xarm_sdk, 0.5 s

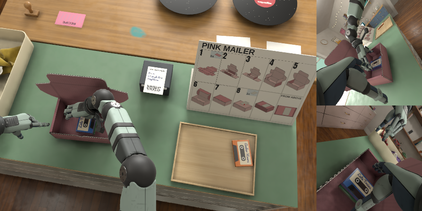R 594 8 68, 0 -1 -100, 10 99 -1, 81, tips 13 -27 94, 17 103 95, 3 104 96, -10 105 93. L 527 159 138, 8 -16 -98, -40 90 -18, 61, tips 13 11 103, 13 -89 104, 5 -37 62, -8 -33 56. Base. Camera 224 -263 1100, 38 0 -92, 1 -100 1
right.set_servo_cartesian([594.2, 7.8, 67.7, -179.7, -0.1, 174.2])
right.set_gripper_position(850)
right.move_thumb(12.5, -26.7, 93.6)
right.move_index(17.2, 102.6, 95.1)
right.move_middle(3.2, 104.2, 96.3)
right.move_ring(-10.5, 104.9, 92.6)
left.set_servo_cartesian([527.0, 158.6, 138.2, -169.6, 0.1, -155.7])
left.set_gripper_position(643)
left.move_thumb(12.8, 10.6, 103.2)
left.move_index(12.9, -89.1, 103.8)
left.move_middle(5.2, -36.7, 62.4)
left.move_ring(-8.1, -33.3, 55.7)
base.move(0.0, 0.0, 0.0)

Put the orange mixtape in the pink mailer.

right.set_servo_cartesian([571.0, -52.8, 105.7, -179.5, 0.0, 167.1])
right.move_thumb(12.6, -24.1, 95.2)
right.move_index(18.2, 102.6, 95.5)
right.move_middle(3.2, 102.3, 96.7)
right.move_ring(-10.5, 103.2, 93.7)
left.set_servo_cartesian([526.9, 158.5, 138.3, -169.6, 0.1, -155.7])
left.set_gripper_position(641)
left.move_thumb(13.3, 9.9, 103.6)
left.move_index(12.6, -88.7, 103.7)
left.move_middle(5.2, -36.7, 62.8)
left.move_ring(-8.1, -33.3, 55.6)
